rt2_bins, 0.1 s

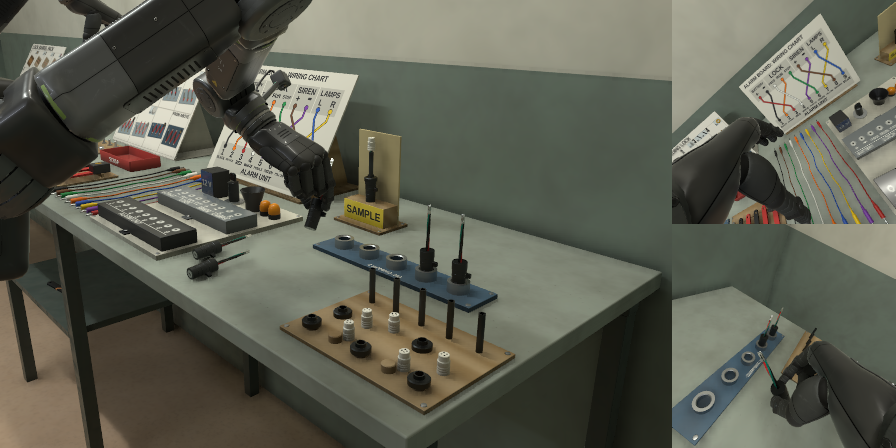R 487 -232 921, 28 -5 -96, 15 -98 10, 9, tips 15 30 124, 15 62 125, 7 45 63, -10 42 56, -22 42 51. L 439 362 1104, 0 0 -100, -100 0 0, 96, tips 15 12 123, 21 -106 124, 4 -106 125, -13 -107 122, -28 -104 102. Base. Camera -113 -926 1197, 64 70 -32, 74 -68 0

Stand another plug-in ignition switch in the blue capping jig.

0 135 122 128 130 116 124 255 128 128 128 128 128 128 128 128 128 128 128 128 128 128 128 128 128 128 128 128 128 0 128 128 128 128 128 128 128 128 128 128 128 128 128 128 128 128 128 128
